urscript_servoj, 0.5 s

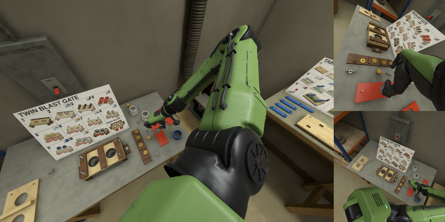R joints -50 110 129 -13 79, 360 -257 106, 0 3 -100, 76 65 2, 24, tips 16 20 107, 16 75 107, 6 44 74, -10 40 66. Torso joints 781. Base. Head -49 52. Camera 100 -57 670, 41 -47 -78, -75 -66 0
servoj([-0.8748, 1.9208, 2.2550, -0.2275, 1.3791])
rq_move(191)
set_thumb([0.016, 0.020, 0.107])
set_index([0.016, 0.075, 0.107])
set_middle([0.006, 0.044, 0.074])
set_ring([-0.010, 0.040, 0.066])
set_torso([0.781])
set_base([0.000, 0.000, 0.0000])
set_head([-0.8495, 0.9004])

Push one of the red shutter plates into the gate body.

servoj([-0.8966, 1.9608, 2.0934, 0.0484, 1.2290])
rq_move(219)
set_thumb([0.016, 0.026, 0.106])
set_index([0.017, 0.065, 0.108])
set_middle([0.006, 0.044, 0.075])
set_ring([-0.010, 0.040, 0.067])
set_base([0.000, 0.000, -0.0003])
